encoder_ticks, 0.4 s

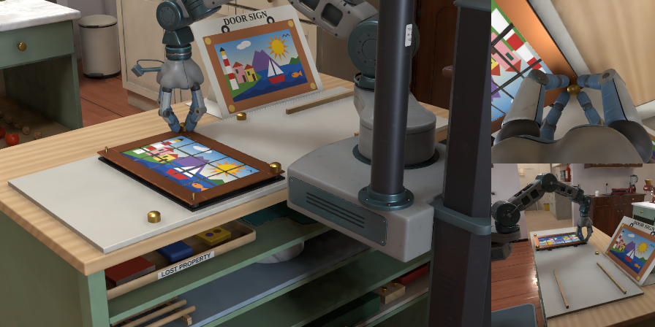R joints 38 -57 53 68 0 59 96, 659 60 850, 0 0 -100, 23 -97 0, 28, tips 0 -23 156, 23 0 156, 0 24 157, -22 0 156. Torso joints 589. Base. Camera -838 1086 1493, 72 -58 -38, -64 -77 -2
2482,1394,2655,2817,2052,2720,3138,28,0,-23,156,23,0,156,0,24,157,-22,0,156,589,0,0,2048

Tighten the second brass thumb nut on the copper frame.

2513,1360,2673,2788,2050,2729,2497,30,0,-25,157,24,0,157,0,24,157,-24,0,157,590,0,0,2048
